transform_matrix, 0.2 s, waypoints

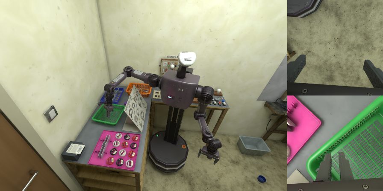R 399 -547 908, 30 1 -96, -39 -91 -13, 13. L 324 368 780, 0 0 -100, 0 100 0, 110. Base. Camera 1045 167 1818, -72 -37 -59, -46 89 0
right matrix: 0.873 -0.386 0.296 0.399 -0.407 -0.914 0.008 -0.547 0.268 -0.127 -0.955 0.908; gripper: 0.013
left matrix: -1.000 0.000 -0.002 0.324 0.000 1.000 0.000 0.368 0.002 0.000 -1.000 0.780; gripper: 0.110
base: 0.000 0.000 0.000

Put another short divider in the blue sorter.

right matrix: 0.940 -0.175 0.293 0.456 -0.202 -0.977 0.067 -0.517 0.274 -0.122 -0.954 0.906
left matrix: -1.000 0.000 -0.001 0.323 0.000 1.000 -0.001 0.368 0.001 -0.001 -1.000 0.780
base: 0.000 0.000 0.001
